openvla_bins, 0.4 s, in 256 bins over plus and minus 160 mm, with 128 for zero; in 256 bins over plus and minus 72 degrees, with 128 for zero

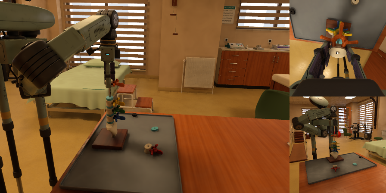R -149 -61 859, -3 95 31, 7 31 -95, 42. Base. Camera 501, 2 -95 -32

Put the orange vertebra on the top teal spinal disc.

128 144 133 128 128 128 67 128 128 128
